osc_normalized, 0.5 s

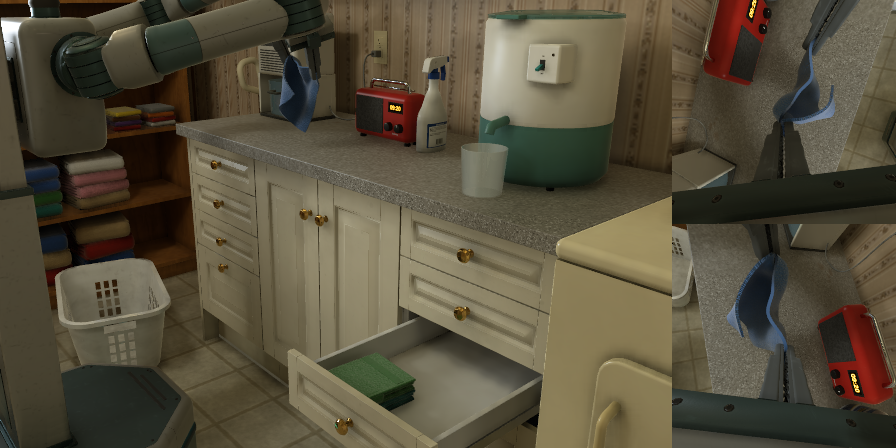R 749 -95 654, 42 39 -82, 89 -36 28, 3. L 745 44 690, 38 -14 -91, -86 -41 -29, 4. Camera -418 -1630 853, 59 74 -32, 78 -63 -1

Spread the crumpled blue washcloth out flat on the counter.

[-0.015, -0.002, 0.041, -0.177, -0.030, -0.047, 1.00, -0.003, 0.055, -0.069, 0.010, -0.086, -0.051, 1.00]
